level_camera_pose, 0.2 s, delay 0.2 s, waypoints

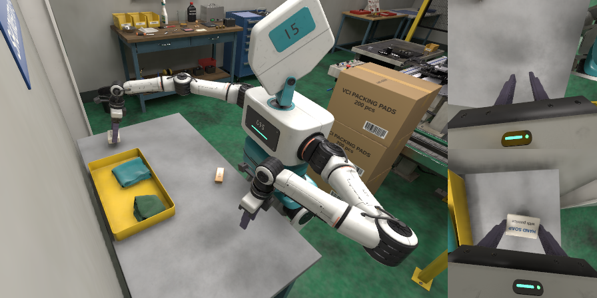R -523 764 1041, -24 97 -9, -37 0 93, 84. L 121 703 504, -10 99 9, 64 0 77, 38. Base. Camera 1636, 4 62 78, 100 -6 0
R369691510476597491463500593084 L530676376490599509564500577038 B500500500

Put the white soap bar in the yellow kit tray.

R371682504476597491463500593071
